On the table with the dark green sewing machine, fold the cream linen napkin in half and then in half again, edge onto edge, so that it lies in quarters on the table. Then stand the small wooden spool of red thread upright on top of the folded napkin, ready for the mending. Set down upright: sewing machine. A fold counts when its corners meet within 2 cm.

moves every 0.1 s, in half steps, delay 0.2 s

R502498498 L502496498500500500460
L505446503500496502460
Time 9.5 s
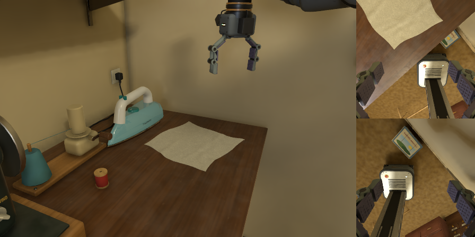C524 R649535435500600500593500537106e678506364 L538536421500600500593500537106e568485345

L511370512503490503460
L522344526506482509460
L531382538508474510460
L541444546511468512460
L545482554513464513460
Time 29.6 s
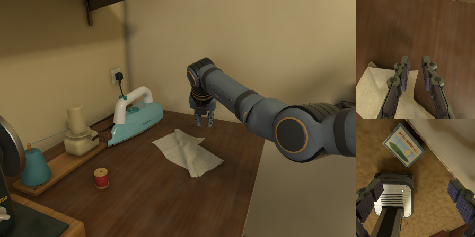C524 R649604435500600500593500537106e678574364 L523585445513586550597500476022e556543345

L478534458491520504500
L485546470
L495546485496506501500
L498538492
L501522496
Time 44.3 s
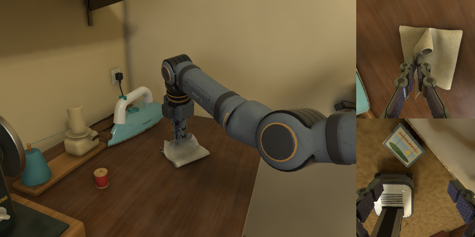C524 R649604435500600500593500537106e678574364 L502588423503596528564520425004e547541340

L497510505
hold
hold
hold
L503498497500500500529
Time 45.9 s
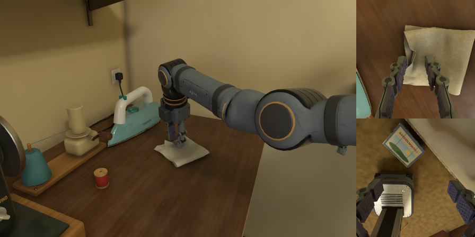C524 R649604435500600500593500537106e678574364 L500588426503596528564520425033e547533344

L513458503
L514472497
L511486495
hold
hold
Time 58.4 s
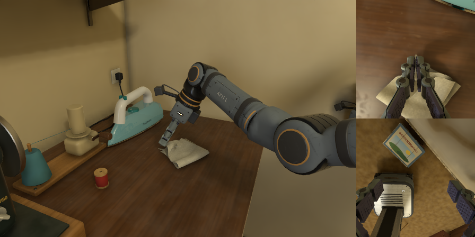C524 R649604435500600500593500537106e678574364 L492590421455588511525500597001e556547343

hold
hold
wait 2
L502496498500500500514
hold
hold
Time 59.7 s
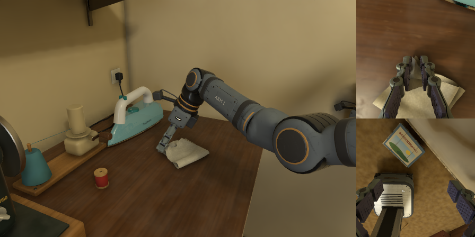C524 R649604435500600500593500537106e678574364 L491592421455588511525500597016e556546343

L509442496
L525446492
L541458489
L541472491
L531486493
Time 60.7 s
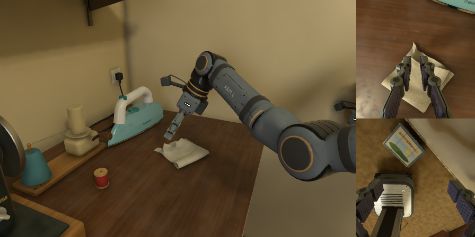C524 R649604435500600500593500537106e678574364 L497581420455588511525500597016e558549343

hold
L502496498500510500524
L504496499500524502500
L504496499500538502500
L504496499500550502500
L504496499500556502500
L506496499500558502500
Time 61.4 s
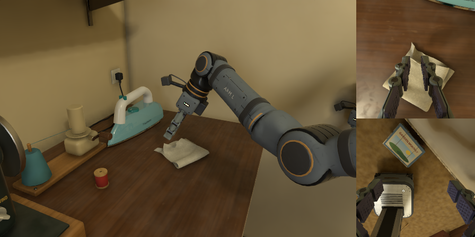C524 R649604435500600500593500537106e678574364 L497581420456588517538500593030e557553340

L506496501501558504500
L506496501501558504500
L506496501502560502500
L506496501502560502500
L506498501500560502500
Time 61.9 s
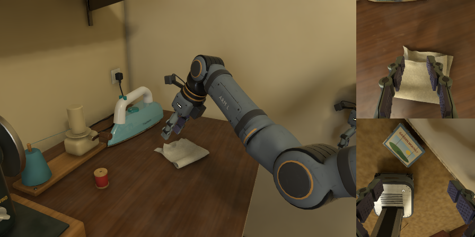C524 R649604435500600500593500537106e678574364 L498580421465587534571502570040e554557333

L507498503500562502500
L507500505500562502500
L508500507500564502500
L508500508503566503500
L508502508501566504500
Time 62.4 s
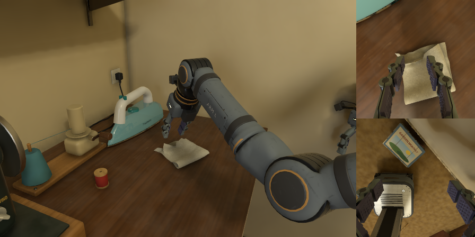C524 R649604435500600500593500537106e678574364 L499581422481587546594502534040e548556328

L509504512501568504500
L507504515501568504500
L508508517500568502500
L508508517502564502500
L509506512502554502500
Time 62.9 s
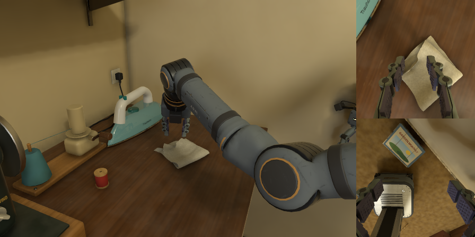C524 R649604435500600500593500537106e678574364 L500582424502587550599505488040e544549331

L508502508502542502500
L507500505500526502500
hold
hold
hold
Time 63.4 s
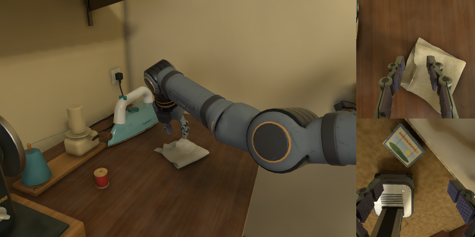C524 R649604435500600500593500537106e678574364 L501584427518586547590505457040e543539337

hold
L503508503500500502503
L502520510
L503532512
L504534507
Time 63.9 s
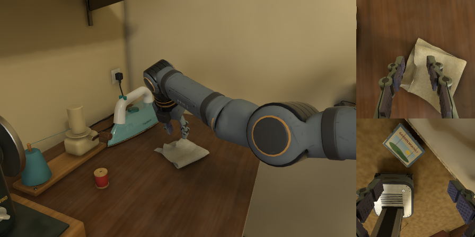C524 R649604435500600500593500537106e678574364 L501585428518586547590506456041e543538338

L504532501
L505528497
L505518495
hold
hold
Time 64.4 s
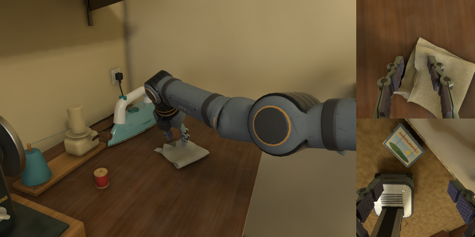C524 R649604435500600500593500537106e678574364 L501592429518586547589506456043e544536339

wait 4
L505496497
hold
hold
hold
L503498495500500500490
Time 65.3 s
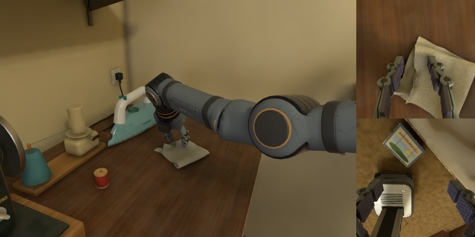C524 R649604435500600500593500537106e678574364 L501592429517586547590506456043e544537339

L503498495500500500490
L503498495500500500490
L503496497500500500490
L503496497500500500490
L503496497500500500490
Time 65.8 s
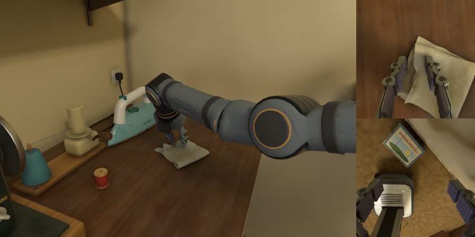C524 R649604435500600500593500537106e678574364 L501592429518586547590506456033e544537339

L503496497500500500490
L503496497500500500490
L503496497500500500490
L505496495500500500490
hold
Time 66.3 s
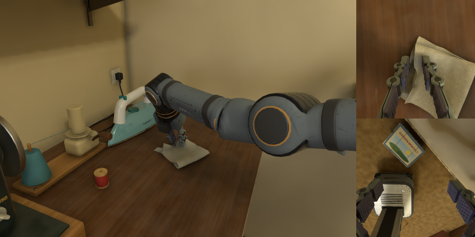C524 R649604435500600500593500537106e678574364 L501592429518586547590506456022e544536340

hold
L503496497500500500490
L503496497500500500494
L503496497500500500494
L503496497500500502494
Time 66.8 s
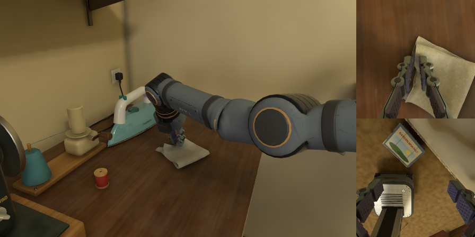C524 R649604435500600500593500537106e678574364 L501592429518587547590505456012e544536340

L503496495500500500495
hold
hold
hold
hold
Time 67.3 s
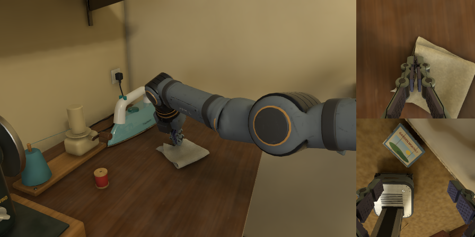C524 R649604435500600500593500537106e678574364 L501592429518587547589505456002e544536340

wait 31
L508482492
L513468487
L523456476
L530452469
L535456466502500500500
L532464468
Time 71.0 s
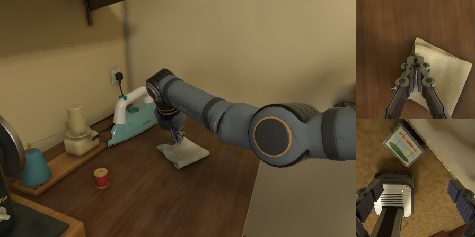C524 R649604435500600500593500537106e678574364 L503588427518587547590506456002e544544335

L524478478
L514488489
hold
hold
hold
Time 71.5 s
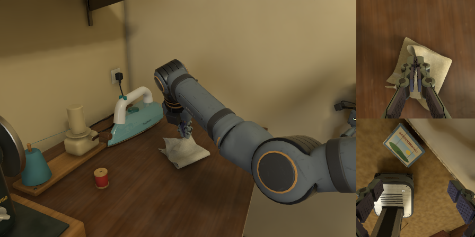C524 R649604435500600500593500537106e678574364 L508582422517586548590506456002e544550330

hold
hold
hold
L500498500
hold
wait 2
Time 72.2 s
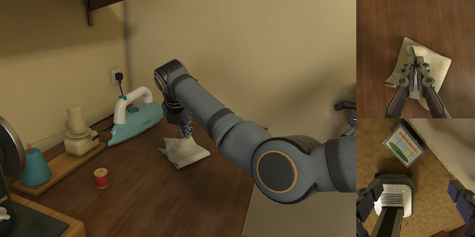C524 R649604435500600500593500537106e677574364 L508582423518586547590506456002e544550331

L513482483496502501500
L526466468494504501500
L541452446490506500500
L552448431488506501500
L562464419485508499500
L569488413484508500500
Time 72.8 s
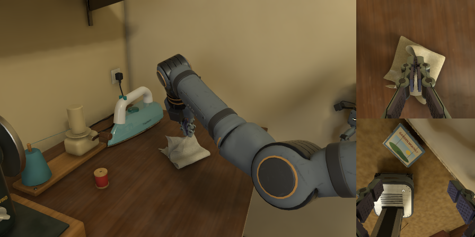C524 R649604435500600500593500537106e678574364 L511578418518588544589505454002e544553327

L568516418487508497500
L562530429489506498500
L544522456
L520502487498502498500
L489484525502500498500
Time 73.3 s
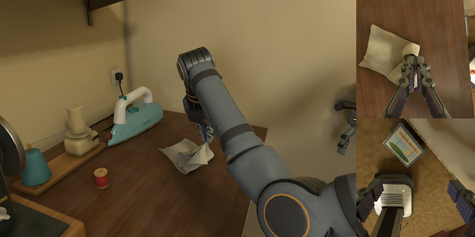C524 R649604435500600500593500537106e678574364 L524578402519591536587501450002e545562315

L467476554506498499500
L450484572510494498500
L443498578512494499500
L445518576513492501500
L448532569513492503500
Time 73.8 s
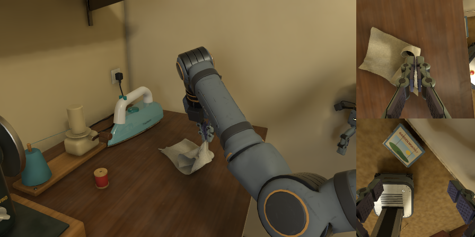C524 R649604435500600500593500537106e677574364 L520576410521590539587501451002e544557324

L455540557513494503500
L462538543511494504500
L477526526
L490514512
hold
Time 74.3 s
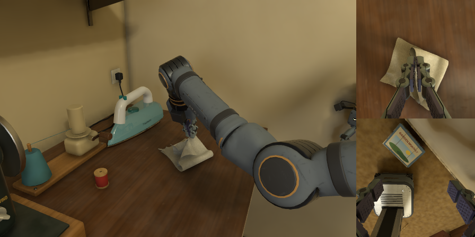C524 R649604435500600500593500537106e678574364 L510583422519587546589504455002e545551331

hold
hold
hold
hold
L490496508
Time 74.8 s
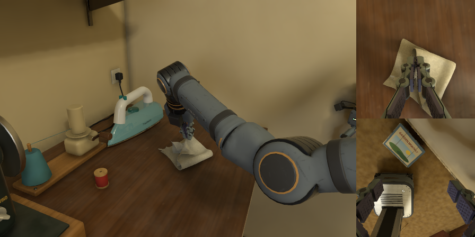C524 R649604435500600500593500537106e678574364 L509584423518586547589506456002e545551331

L482496518
L477506524
L482520520
L487530513
L492532508
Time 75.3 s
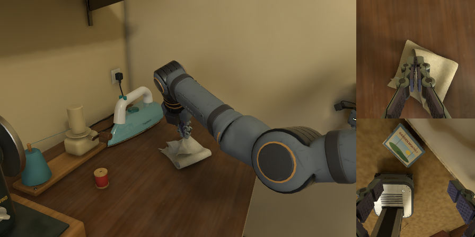C524 R649604435500600500593500537106e677574364 L506585426518586547589506456002e544545335

L497522505
L500510502
L502502500
hold
hold
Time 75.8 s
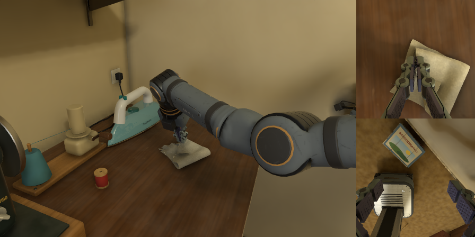C524 R649604435500600500593500537106e678574364 L504590428518586547589506456002e545543337

hold
L503504495
L505510493
hold
hold
hold
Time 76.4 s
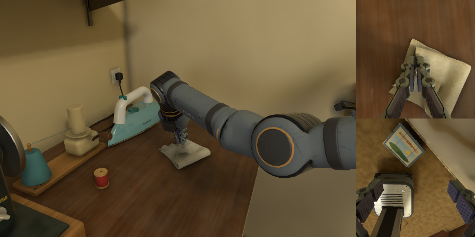C524 R649604435500600500593500537106e678574364 L505591428518586547589506456002e545544336

hold
L503498497500500500518
hold
hold
hold
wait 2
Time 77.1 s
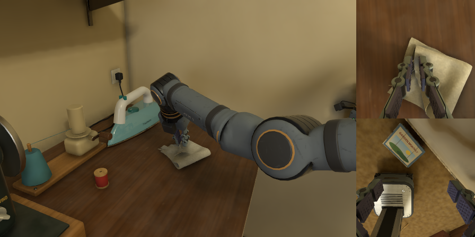C524 R649604435500600500593500537106e678574364 L505592427518586547590506456020e545544336

L502486500
L500468500
L496446499
L493432495
L487436476496500501500
L479452449492502500500
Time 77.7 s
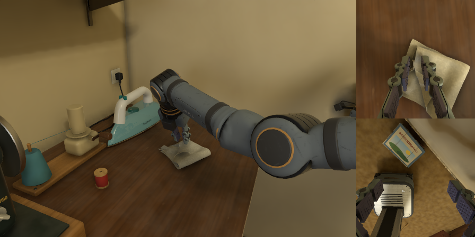C524 R649604435500600500593500537106e678574364 L504587428518586547590506456020e544542336

L474472430488502501500
L476486427488504501500
L484496444490502500500
L493498467
hold
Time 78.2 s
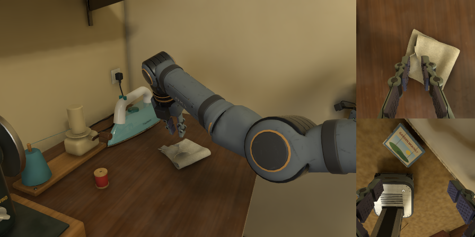C524 R649604435500600500593500537106e678574364 L500579418517589542589504455020e540544331

hold
L502496498
hold
L503498497498500500480
L518502490493500504500
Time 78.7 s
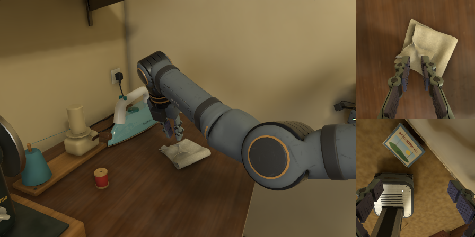C524 R649604435500600500593500537106e678574364 L499579415518590540589503454020e540544331

L536508480485502505500
L559514469475502509500
L568522463470502511500
L557536469474502510500
L535550480481502506500
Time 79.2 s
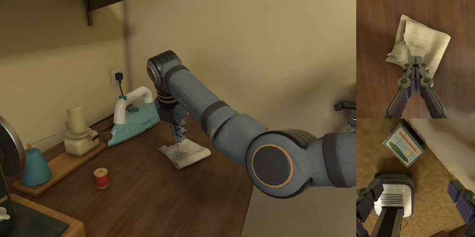C524 R649604435500600500593500537106e678574364 L506582411514594530588502453000e543549330

L503552497491500504500
L477544509499498504500
L459524519508498507500
L450510525512496508500
L447500530514496509500
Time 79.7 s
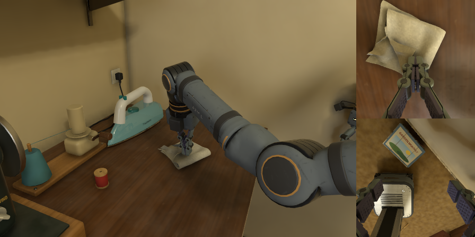C524 R649604435500600500593500537106e677574364 L507591411510597523588502453000e546551331

L447498530512496510500
L450496532512496510500
L457496528510496510500
L472494521
L486494509505498505500
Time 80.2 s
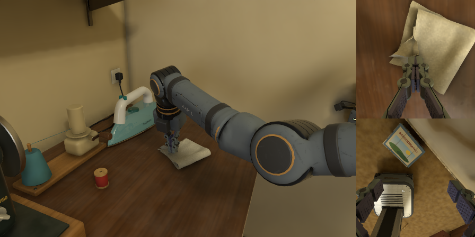C524 R649604435500600500593500537106e678574364 L496592417505595531589510456000e544544335

hold
hold
hold
L502498498
L500488500500500500524
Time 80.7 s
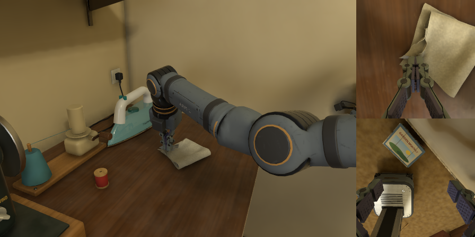C524 R649604435500600500593500537106e678574364 L494591419503594533589513457000e544542336

L498468500
L495452497
L491446488
L492456483
L495472487
hold
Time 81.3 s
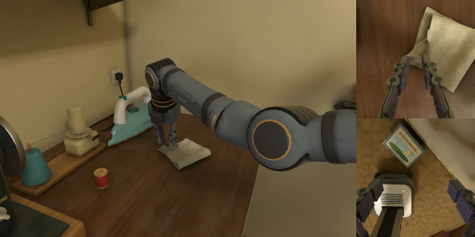C524 R649604435500600500593500537106e677574364 L493585418502594533589513457024e542540336

hold
hold
hold
L523496493500500502476
L546494488
L569498481
